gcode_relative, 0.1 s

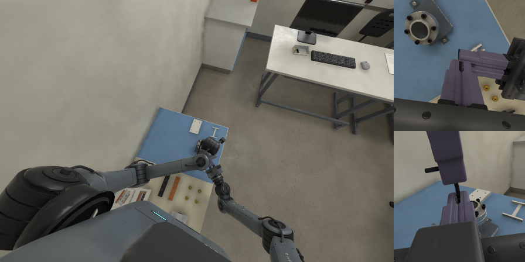R 342 23 181, 61 79 0, 79 -61 0, 5. L 349 32 225, 0 0 -100, -61 -79 0, 4. Base. Camera 207 25 1013, 29 16 -94, 47 -88 0

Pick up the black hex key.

T1 G91 G1 X0.0 Y0.0 Z0.0 A0.0 B0.0 C0.0 S23.7
T2 G91 G1 X0.0 Y0.0 Z0.0 A0.0 B0.0 C0.0 S0.0
